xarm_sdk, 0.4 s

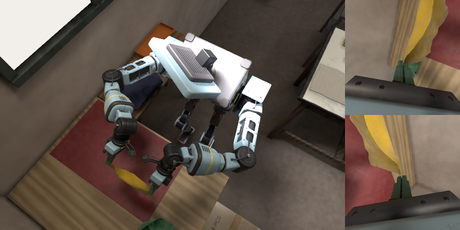R 691 -150 326, 66 -11 -74, 75 0 67, 2. L 690 79 328, 66 -8 -74, -75 0 -67, 2. Base. Camera 770 235 1364, -37 -24 -90, -54 84 0
right.set_servo_cartesian([690.9, -150.0, 326.5, 138.0, 4.9, 85.9])
right.set_gripper_position(13)
left.set_servo_cartesian([690.4, 79.3, 327.9, -138.1, -3.5, -92.9])
left.set_gripper_position(14)
base.move(0.0, 0.0, 0.0)

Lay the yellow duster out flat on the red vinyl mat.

right.set_servo_cartesian([749.4, -151.3, 283.8, 137.8, 3.7, 87.3])
right.set_gripper_position(0)
left.set_servo_cartesian([746.9, 79.6, 285.9, -137.8, -3.7, -93.0])
left.set_gripper_position(40)
base.move(0.0, 0.1, 0.0)
